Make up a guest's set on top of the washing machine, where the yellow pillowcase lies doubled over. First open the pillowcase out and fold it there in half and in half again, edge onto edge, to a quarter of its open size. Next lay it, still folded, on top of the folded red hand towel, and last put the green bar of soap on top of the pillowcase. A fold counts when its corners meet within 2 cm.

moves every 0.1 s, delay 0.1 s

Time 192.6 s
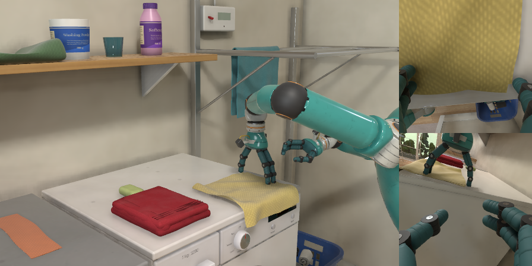C513 R586607631417511445445466577045t500468645i512530646m488530646e703622685 L549612587501600499444501583126t500572645i512428646m488427646e559539514

hold
Li500502501m500505502
Lt500499501i500502501m500505502
L499500500t500498501m500504501
L500495500t500499500
L502490500t500495500i500505500m500506500
L506491498500502500500m500505500
L509496497500503500500t500496500i500504500m500504500
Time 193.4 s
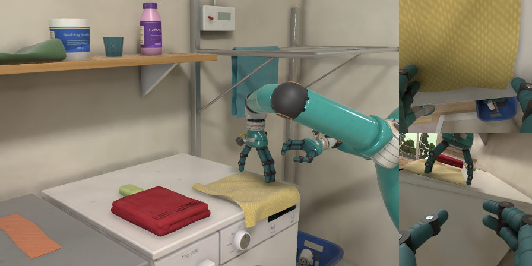C513 R586607631417511445445466577045t500468645i512530646m488530646e703622685 L550609587501600500444501583119t500569646i512433647m488433647e559538513

L506499498500502500500t500497500i500504500m500504500
L502501499i500504500
L500504500t500498500
L500507500m500502500
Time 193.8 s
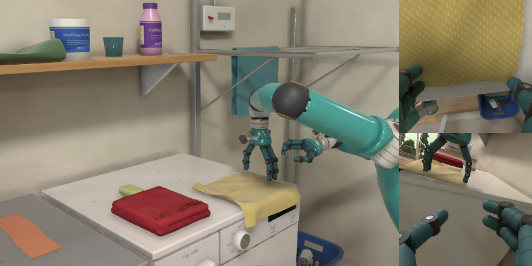C513 R586607631417511445445466577045t500468645i512530646m488530646e703622685 L552609586501600500446501584110t500565646i512438647m488438647e559538513

L500509500t500493501i500505501m500506501
L500508500t500499500i500501500m500501500
Lt500494501i500505501m500505501
L500504500t500489501i500509501m500509501
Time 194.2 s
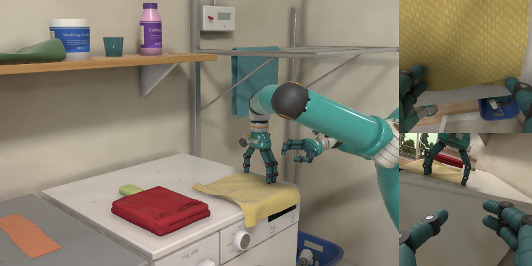C513 R586607631417511445445466577045t500468645i512530646m488530646e703622685 L552611586501600499446501584106t500562646i512439647m488439647e559539513

Lt500492501i500507501m500507501
Lt500496500i500505500m500505500
Lt500501500i500502500m500502500
hold
Li500502500
hold
